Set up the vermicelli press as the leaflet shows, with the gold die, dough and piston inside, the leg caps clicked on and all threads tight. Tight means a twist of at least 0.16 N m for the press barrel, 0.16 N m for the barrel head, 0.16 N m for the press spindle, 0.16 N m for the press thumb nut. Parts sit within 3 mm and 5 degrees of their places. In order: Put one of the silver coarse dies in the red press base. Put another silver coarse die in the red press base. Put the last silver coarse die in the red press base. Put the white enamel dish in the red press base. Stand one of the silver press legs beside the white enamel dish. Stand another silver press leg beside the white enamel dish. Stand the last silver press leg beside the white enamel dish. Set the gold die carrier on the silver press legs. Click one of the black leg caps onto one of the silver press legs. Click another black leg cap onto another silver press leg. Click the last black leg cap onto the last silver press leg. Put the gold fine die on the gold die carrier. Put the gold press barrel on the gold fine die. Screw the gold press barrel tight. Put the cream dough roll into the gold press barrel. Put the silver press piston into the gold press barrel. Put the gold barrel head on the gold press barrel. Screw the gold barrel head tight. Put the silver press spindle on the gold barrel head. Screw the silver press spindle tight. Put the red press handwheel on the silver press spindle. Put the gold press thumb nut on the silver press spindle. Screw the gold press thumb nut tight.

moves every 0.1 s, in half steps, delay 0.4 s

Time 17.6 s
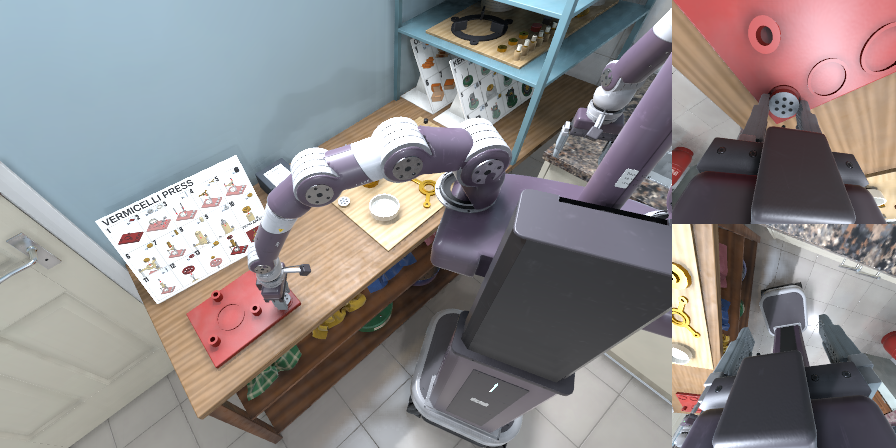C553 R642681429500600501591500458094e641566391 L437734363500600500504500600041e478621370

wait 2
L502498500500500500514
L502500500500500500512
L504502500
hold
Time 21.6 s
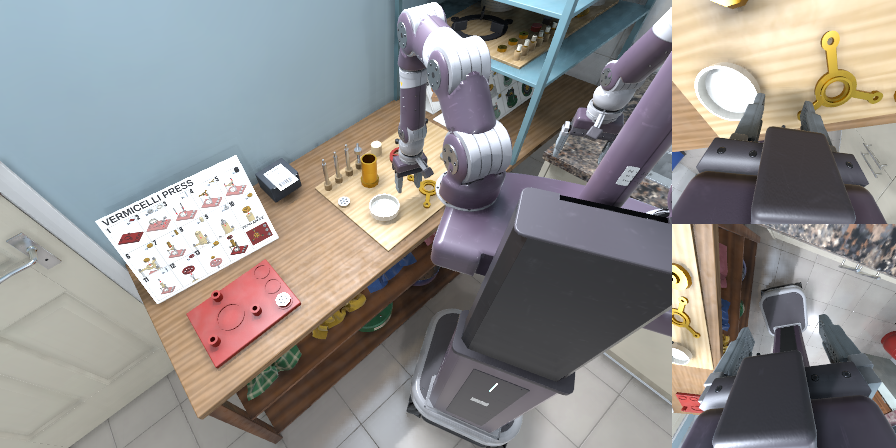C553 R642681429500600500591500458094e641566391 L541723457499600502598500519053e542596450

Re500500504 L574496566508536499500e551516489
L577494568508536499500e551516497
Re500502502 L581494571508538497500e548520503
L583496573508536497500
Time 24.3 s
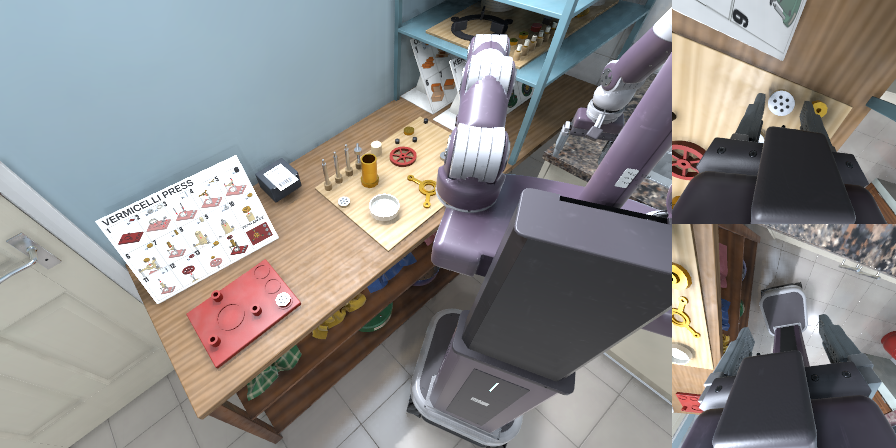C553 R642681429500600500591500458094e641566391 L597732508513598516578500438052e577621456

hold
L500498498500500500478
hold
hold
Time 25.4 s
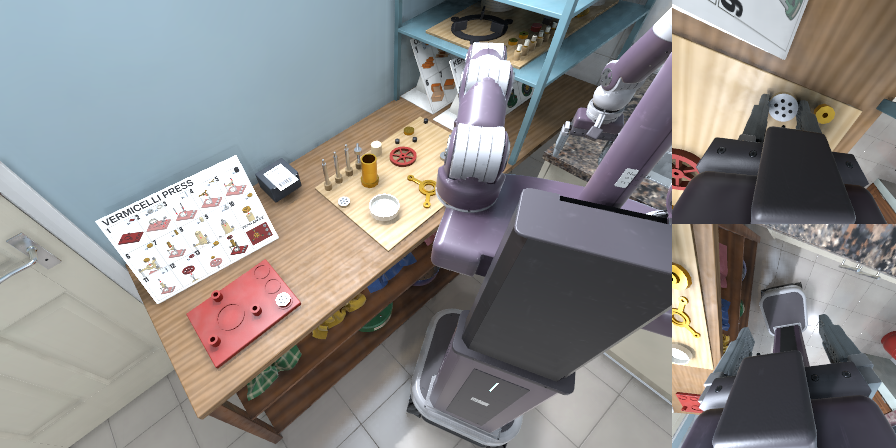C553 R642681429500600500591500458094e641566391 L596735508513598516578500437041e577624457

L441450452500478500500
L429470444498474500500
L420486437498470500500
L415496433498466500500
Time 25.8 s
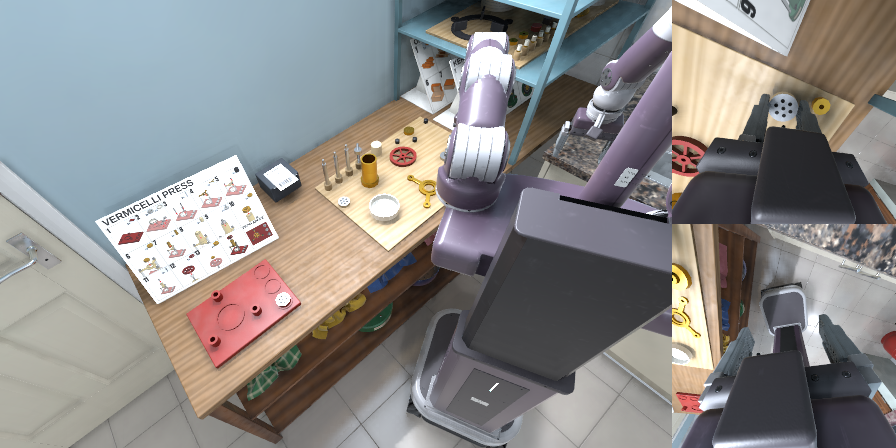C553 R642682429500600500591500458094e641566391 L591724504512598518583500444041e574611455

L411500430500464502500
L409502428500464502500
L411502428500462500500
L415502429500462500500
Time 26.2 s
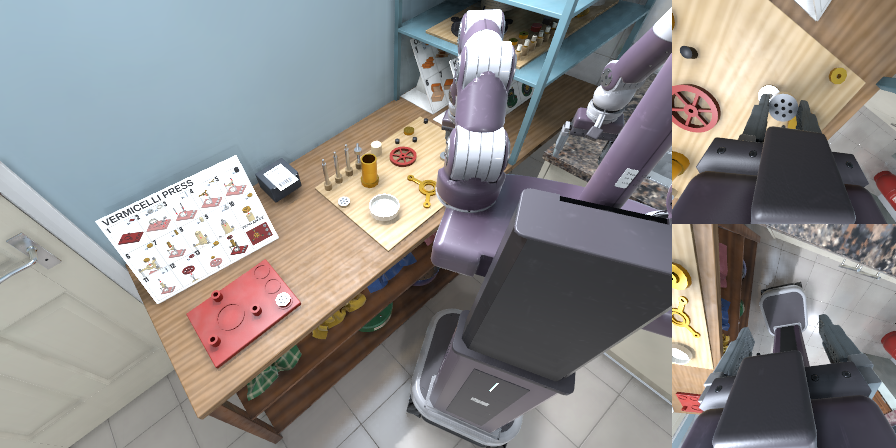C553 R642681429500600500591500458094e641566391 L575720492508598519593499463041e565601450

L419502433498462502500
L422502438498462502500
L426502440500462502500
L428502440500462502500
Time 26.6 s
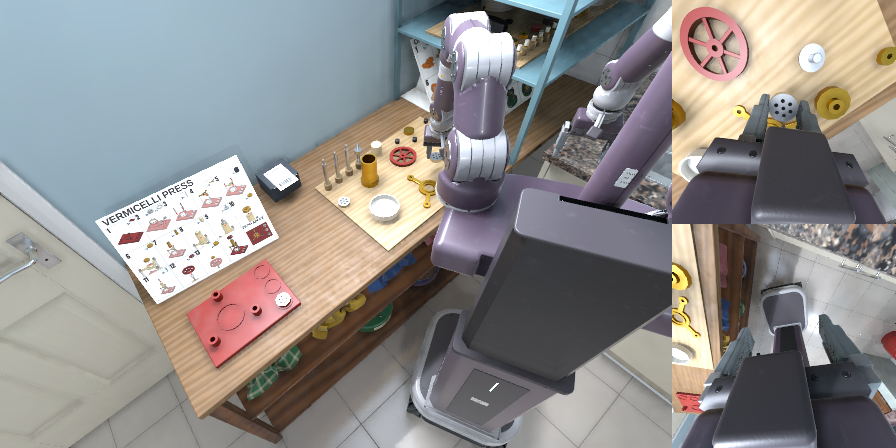C553 R642681429500600500591500458094e641566391 L558721479504598521599499486041e554600438

L422502434498462502500
L417502431500462502500
L415502431500462502500
L417500431500462502500
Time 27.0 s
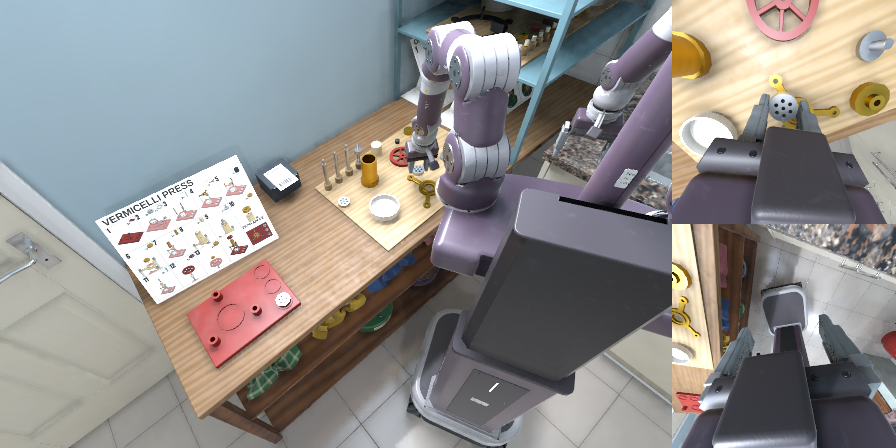C553 R642681429500600500591500458094e641566391 L539721465497598521598499518041e546600429

L419502431498462502500
L422502436498462502500
L424502436498460502500
L422502434498460502500
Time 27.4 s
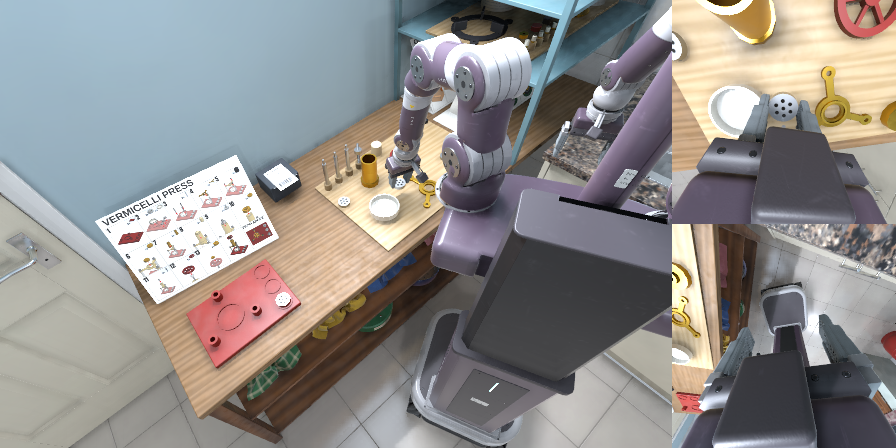C553 R642681429500600500591500458094e641566391 L521722451492598520590499544041e537600418

L422502434500462502500
L421502431500462502500
L419500429498462502500
L417500429498462502500
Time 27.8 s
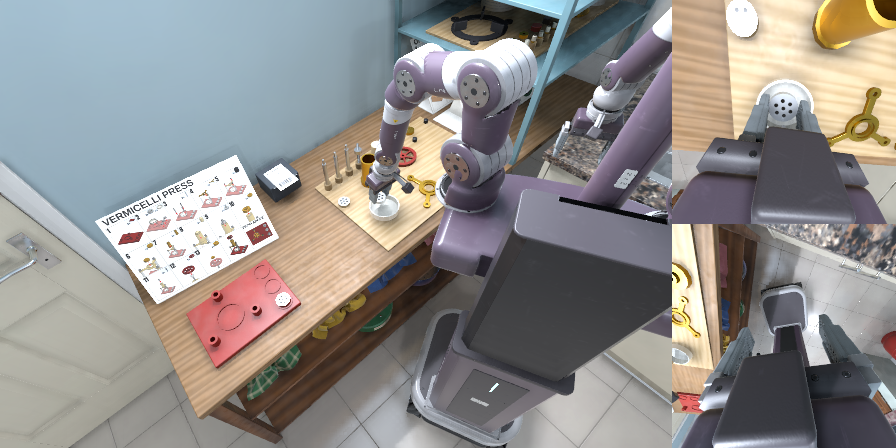C553 R642681429500600500591500458094e641566391 L504722438487598516573499568041e528600411

L415502427498466502500
L413502427498470502500
L413502427498472502500
Re500500502 L415502427500476502500e439510463
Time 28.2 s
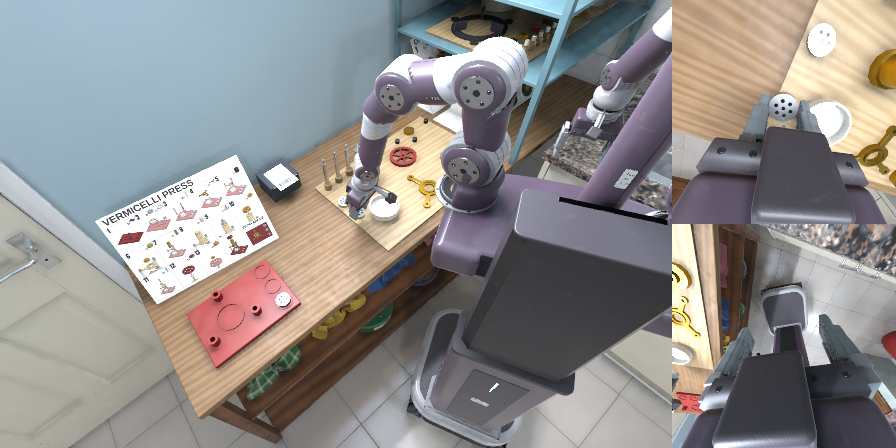C553 R642681429500600500591500458094e641566391 L486723424483598512552499586041e517601405

L415502425500478502500e446514458
L413500425498480502500
L413502427498482502500
L413502427500484502500
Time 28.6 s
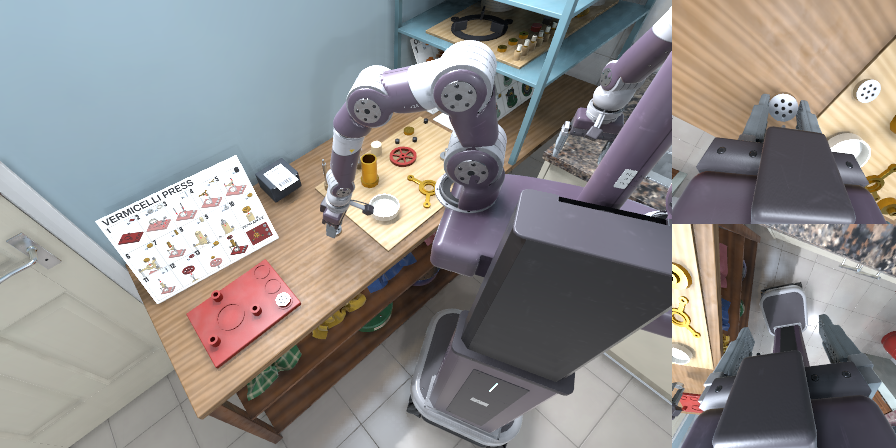C553 R642681429500600500591500458094e641566391 L470723411481598508535499594041e503603397

L413500427500486502500
L415502427498488502500
L419506429498488502500
L422508434498490502500
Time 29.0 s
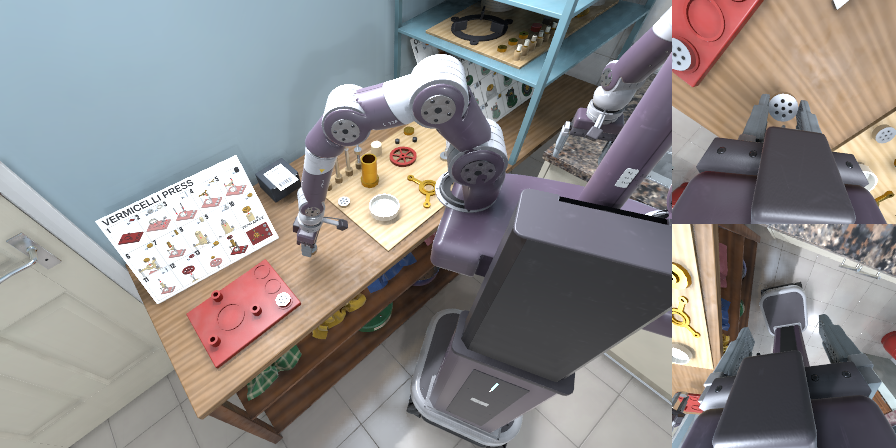C553 R642681429500600500591500458094e641566391 L451724396480598505522499598041e492606388

L445514452
L467518470500498504500
L485512486
hold
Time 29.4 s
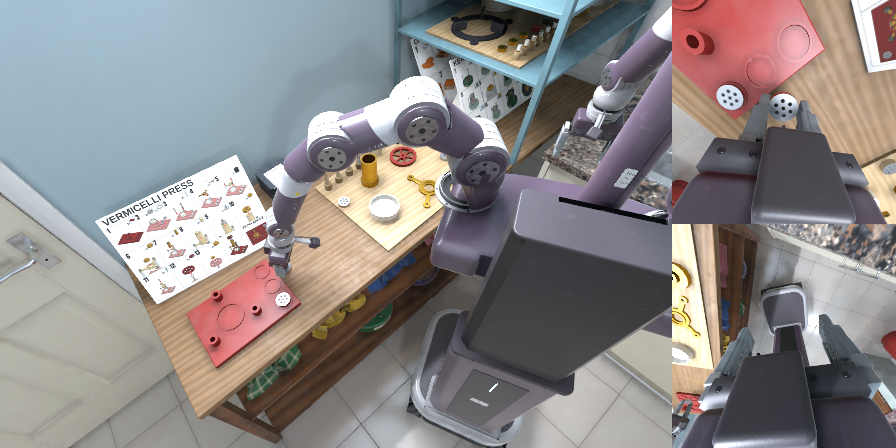C553 R642681429500600501591500458094e641566391 L432726381480598503513499599041e485615379

hold
hold
hold
hold
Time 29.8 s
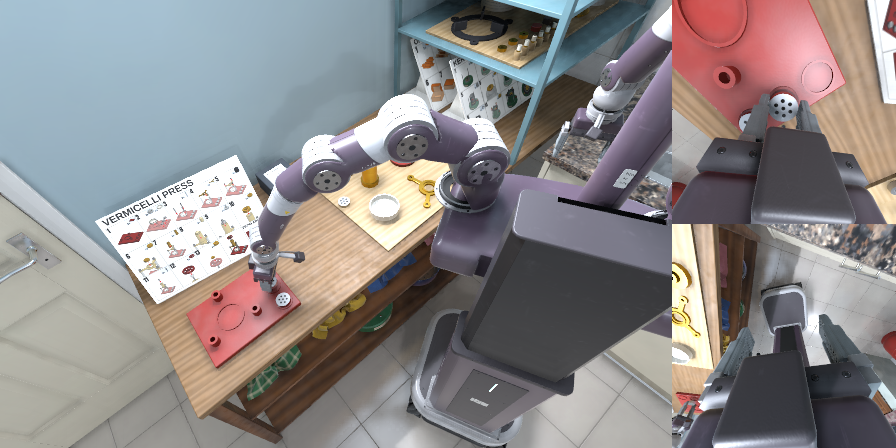C553 R642681428500600501591500458094e641566391 L425729375479598503512500599041e483620377

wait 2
L502496502
hold
L502498500
hold
L502500498500500498500
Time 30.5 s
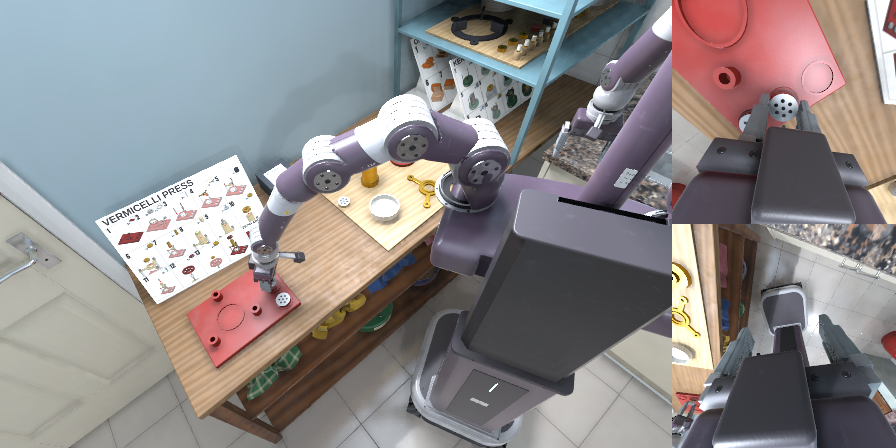C553 R642681429500600501591500458094e641566391 L425729376479598503512500599041e483620377

L502504498
L502506500
L502508500500500498500
L502508500
L502508500
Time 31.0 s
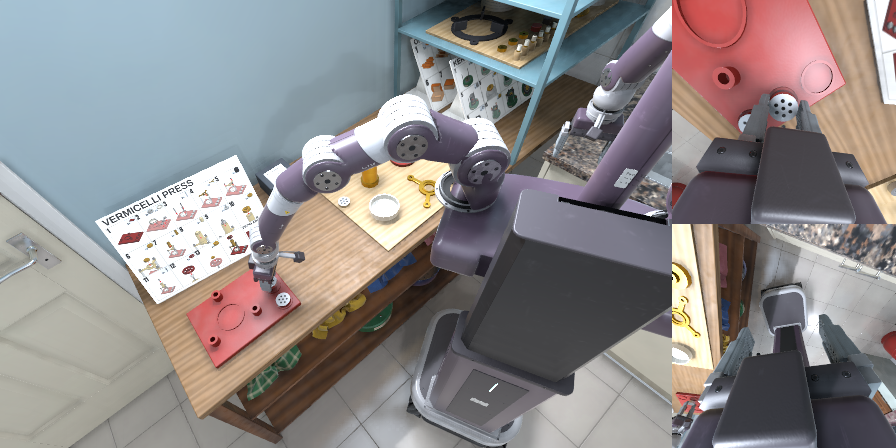C553 R642681429500600501591500458094e641566391 L425730375480598503512500599041e483621377

L504508500
L504508498
L502508498
L502508500
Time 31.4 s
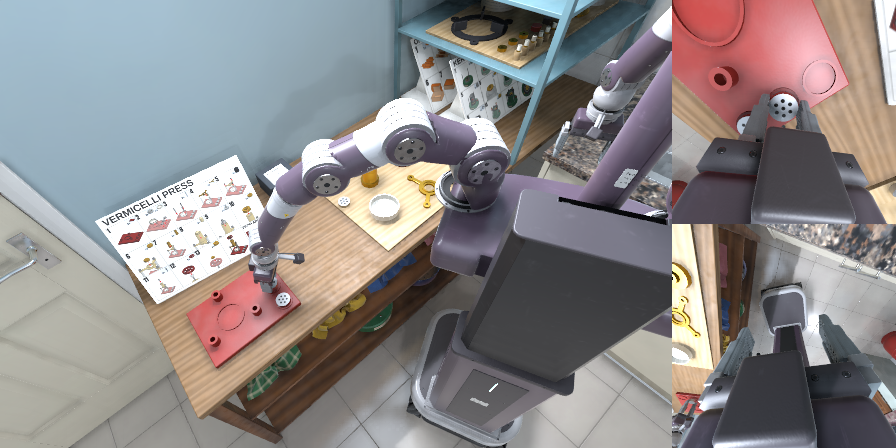C553 R642681429500600501591500458094e641566391 L425732376481598503512500599041e482623377

L502506500
L502506500500500498500
hold
hold
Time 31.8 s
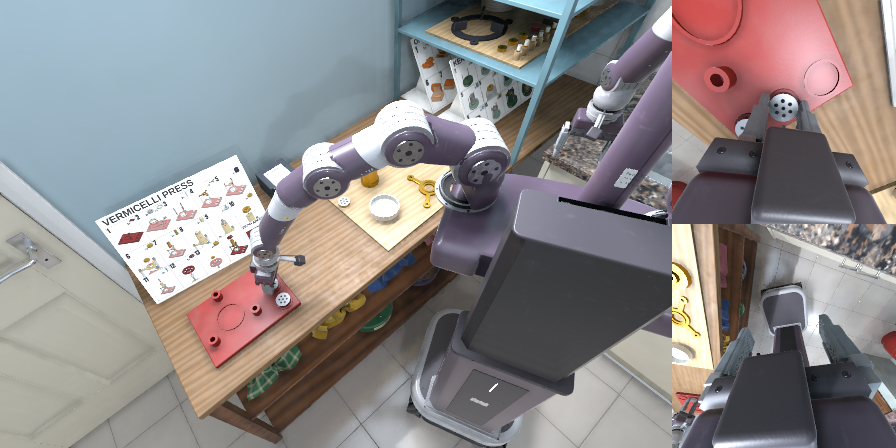C553 R642681429500600501591500458094e641566391 L425733375481598503512500599041e482625377

L500498500
hold
hold
L502498500
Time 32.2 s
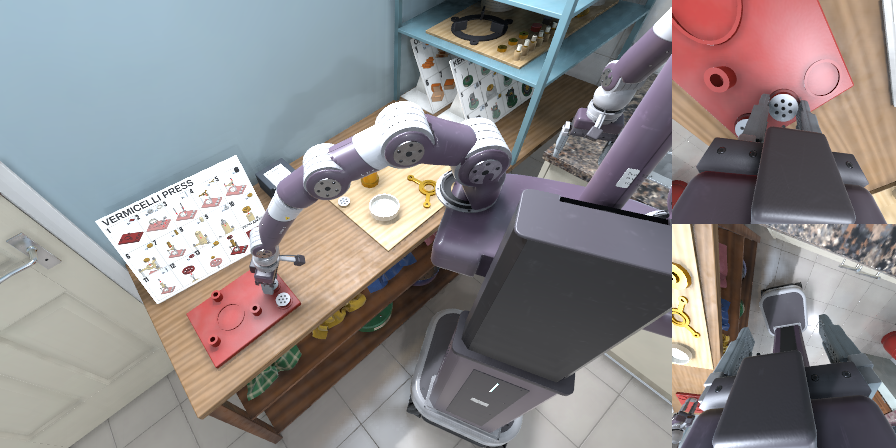C553 R642681429500600500591500458094e641566391 L425734375481598502512500599041e482625377

hold
hold
L502500500500500500514
L502498500500500500512
hold
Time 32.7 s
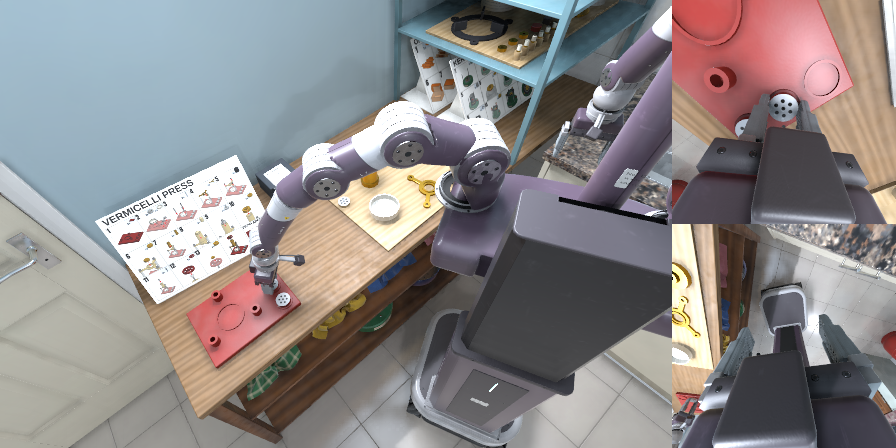C553 R642681429500600501591500458094e641566391 L425733375481598503512500599041e482625377

hold
hold
hold
L502494500
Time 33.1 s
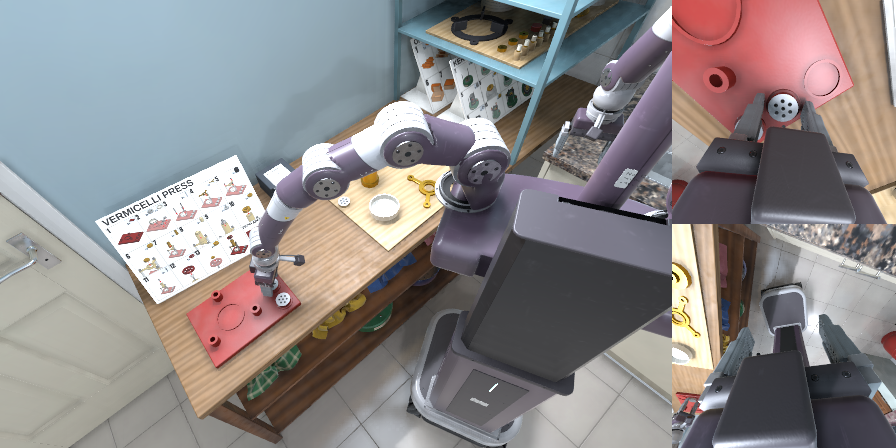C553 R642681429500600501591500458094e641566391 L425734375482598502512500599053e482625377

L504478502
L509464509
L525458531499504494500
L543464555497508486505
L557478574498510482500
L565492585498512480500
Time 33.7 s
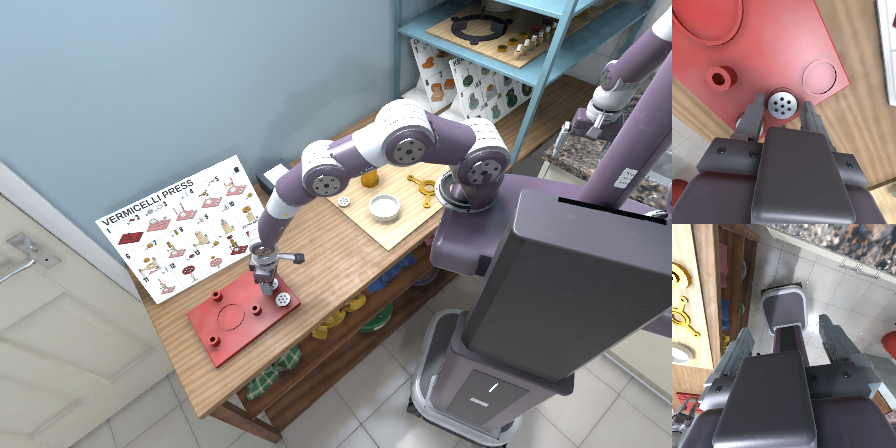C553 R642681428501600501591500458094e641566391 L427729377482598502512500599053e483620378

L567496591498514482497
L567498593497514486500
L567498591499516492500
L565498591500518496500
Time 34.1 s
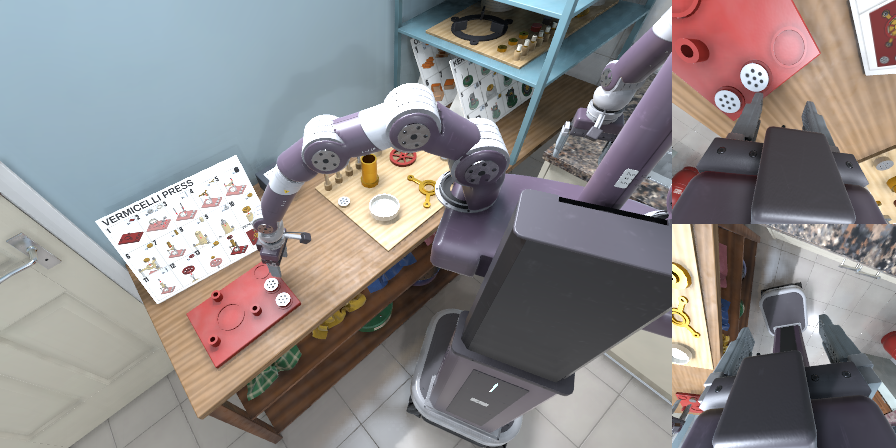C553 R642681429501600501591500458094e641566391 L439725394495600501520500598057e484613387

L567498593500518498500
L565498591500518498500
L565500591502518498505
L563500593502518498503
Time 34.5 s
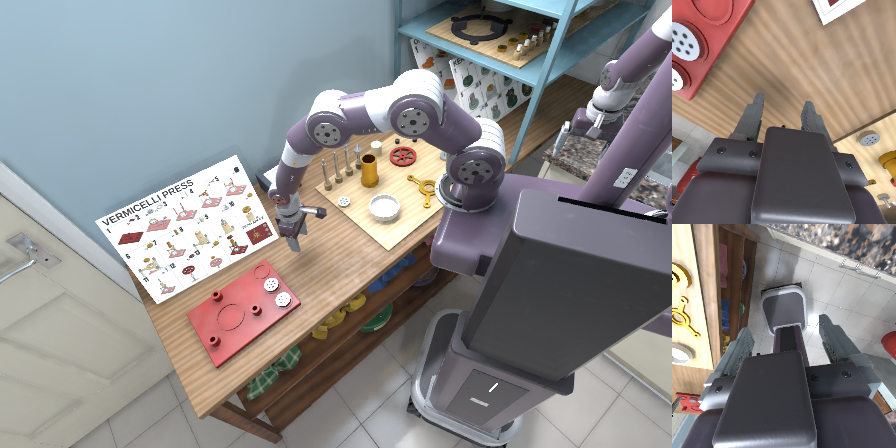C553 R642681429501600501591500458094e641566391 L453724414499600500532500595055e489609401

L565500591502518498500
L563500591502518500500
L561504589502516500500
L556510580502516498500
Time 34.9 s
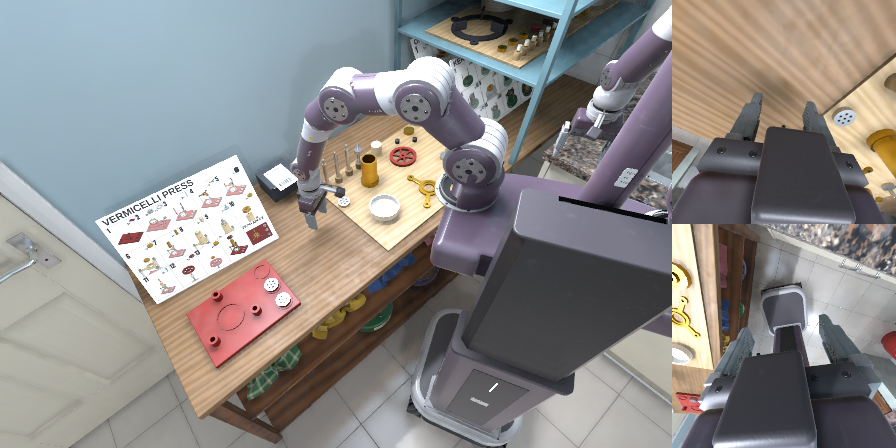C553 R642681429501600500591500458094e641566391 L467724434500600500544501590058e496606415

L540518557
L523520531502506500500
L511512513
L504502502
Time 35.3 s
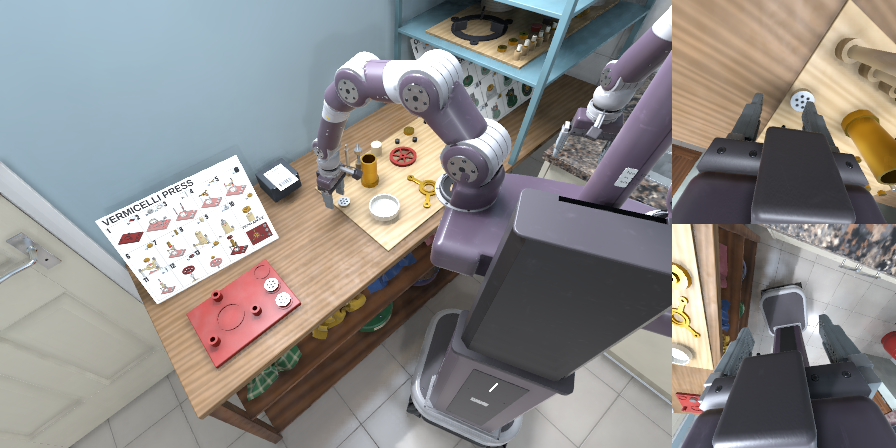C553 R642681429500600500591500458094e641566391 L479726452500600500554500584058e504608427

hold
hold
hold
hold
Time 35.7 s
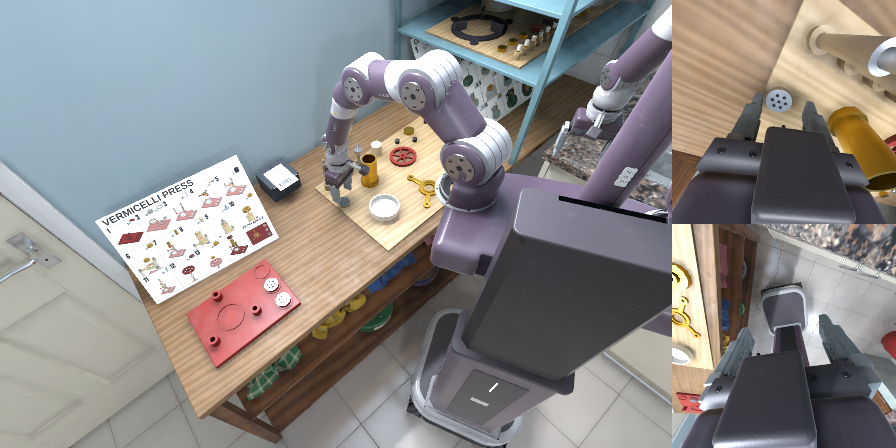C553 R642681429500600500591500458094e641566391 L481729454499600500556500583058e506610431

hold
L500498496
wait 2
L500500496
L503512490498500498500
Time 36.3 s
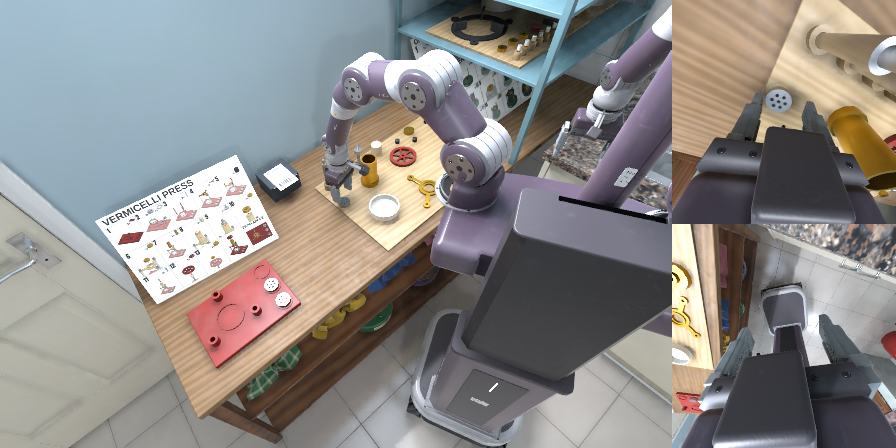C553 R642681429500600500591500458094e641566391 L481729454499600501556500583058e506610430

L506526485
L505530486
L503526490
L500514496
hold
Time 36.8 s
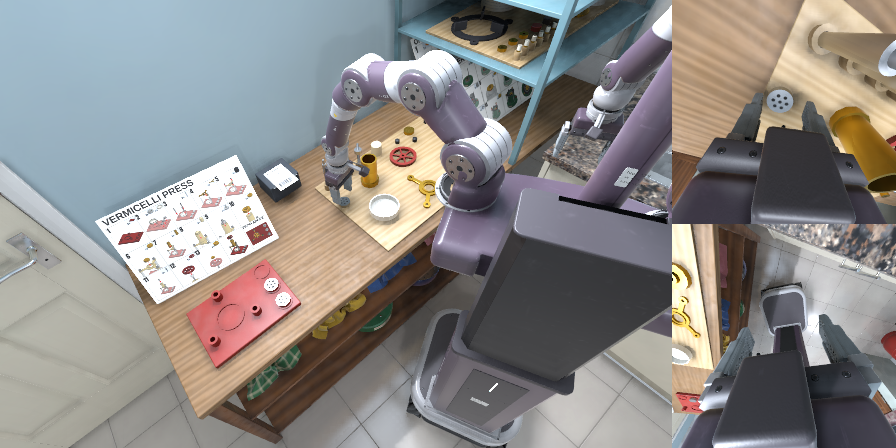C553 R642681429500600500591500458094e641566391 L481732453501600500556500583058e505613430

L502498498
L502498498500500500472
hold
hold
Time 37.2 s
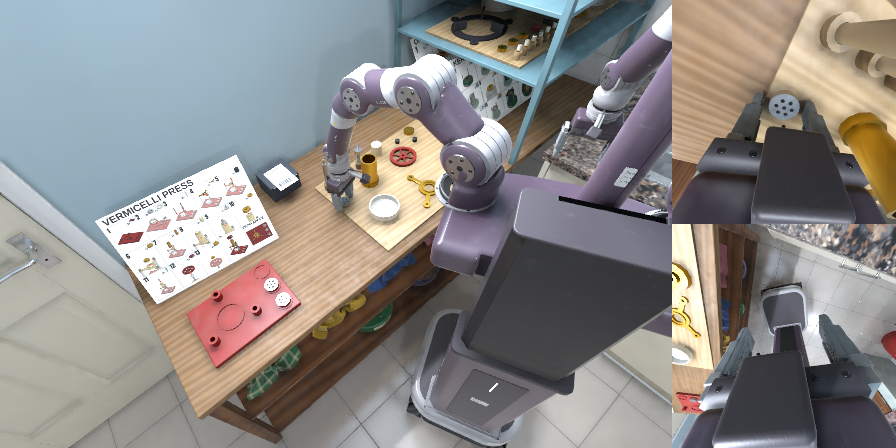C553 R642681429500600500591500458094e641566391 L481736452501600500556500583058e504616430

hold
hold
hold
L499482494
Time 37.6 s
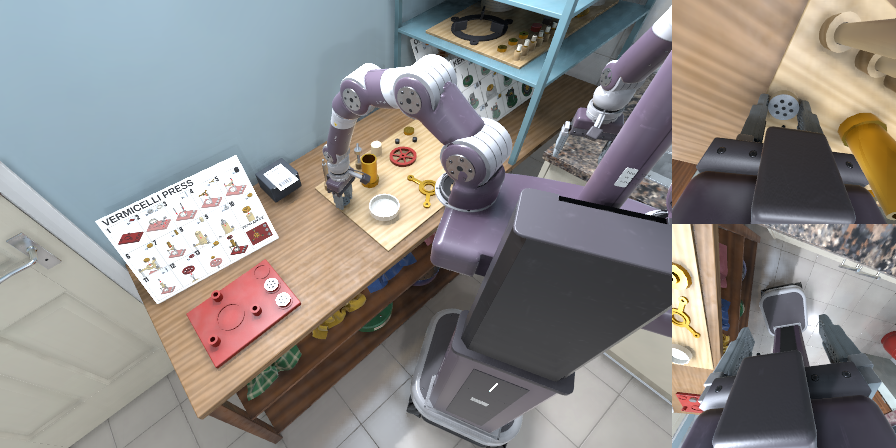C553 R642681429500600500591500458094e641566391 L481736452501600499556500583041e504616431

L491468487
L475466469500496500500
L457470451
L444480440500496502500
L444490436500494502500
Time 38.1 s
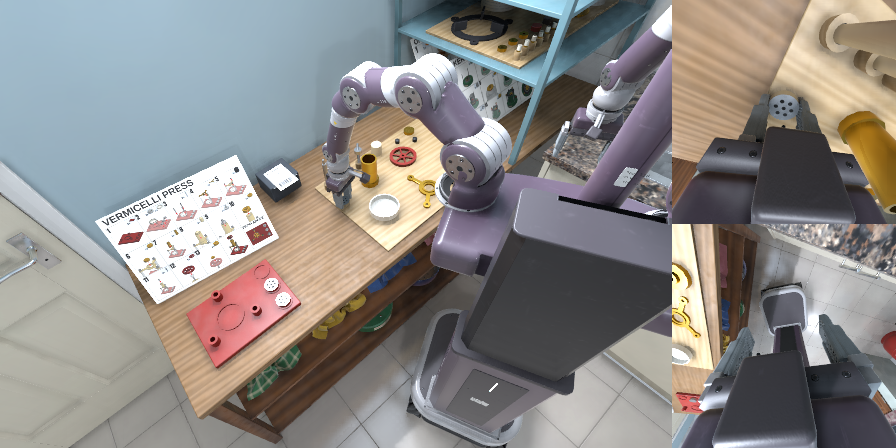C553 R642681429500600500591500458094e641566391 L480732450500600500556500583041e504613429

L457496449
L473498467500498500500
L488498485
hold
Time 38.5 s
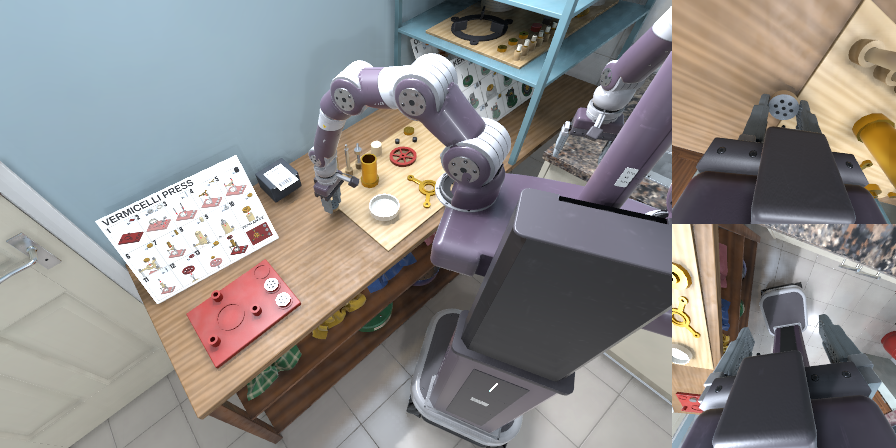C553 R642681429500600500591500458094e641566391 L470729439500600500553500585041e498610421

L500498498
hold
B499500500
B493503500
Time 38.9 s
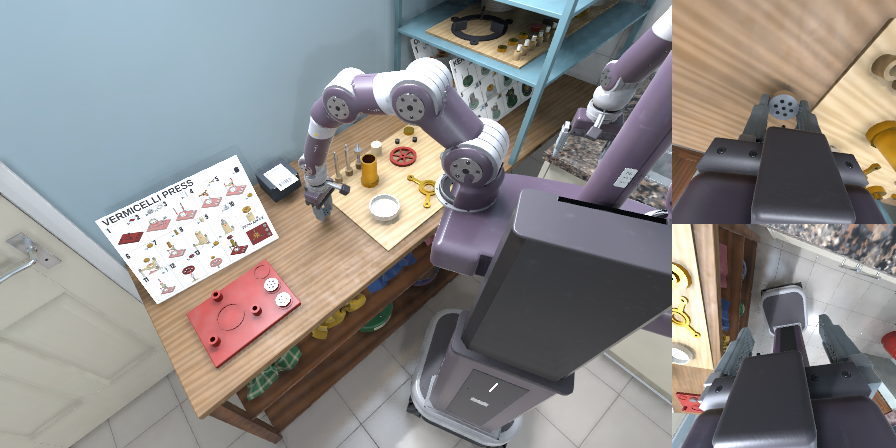C553 R642681429500600500591500458094e641566391 L466729435500600500552500585041e495611418

B481508500
B467514499
B457519499
B450522499
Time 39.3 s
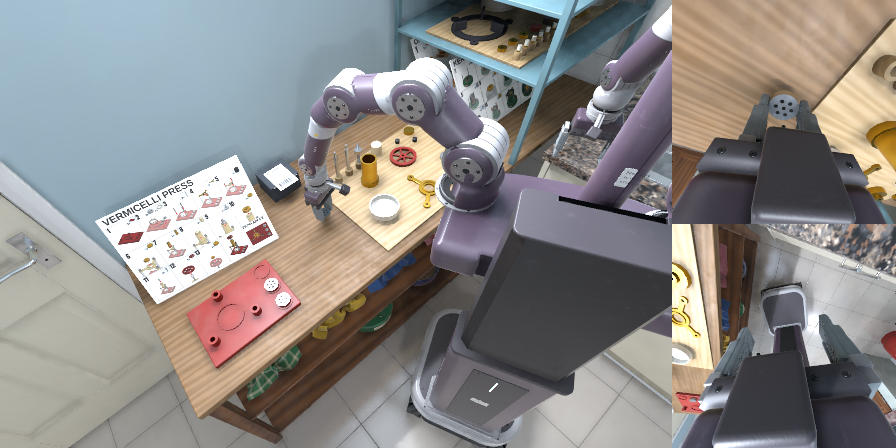C553 R641682428500600500591500458094e640566390 L465729435500600500552500585041e494611417

B447522500
B448522500
B453520499
B462516499
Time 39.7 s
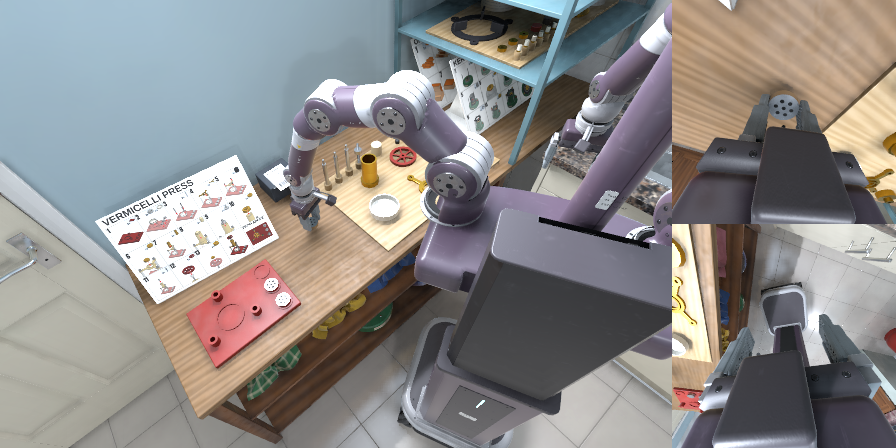C553 R626681414500600501591500458094e626565377 L450729421500600500552499585041e480611404

B474511500
B488505500
hold
hold
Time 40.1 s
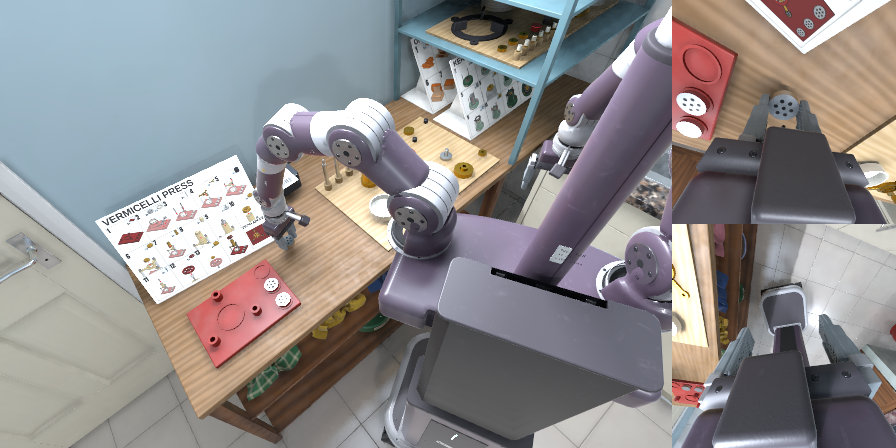C553 R610681399501600501591500458094e610566363 L434729407500600501552499585041e464611389

hold
hold
hold
hold
